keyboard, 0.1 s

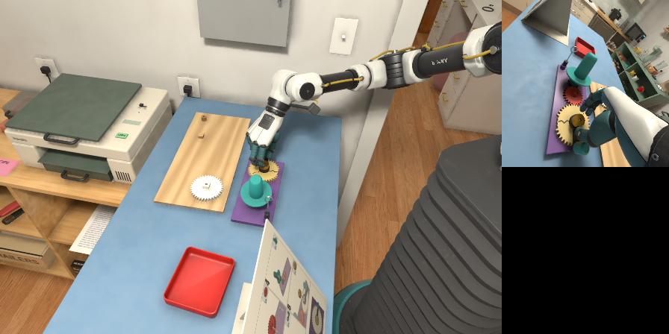R 53 714 737, -2 100 -2, -61 -3 -79, 30, tips 14 24 124, 24 69 125, 6 69 124, -10 42 57, -22 41 52. Base. Camera 783, 1 71 70, 100 -2 0

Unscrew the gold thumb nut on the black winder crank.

> r1 s1 e8 z2 ring 0 0 -1 little 0 1 -1
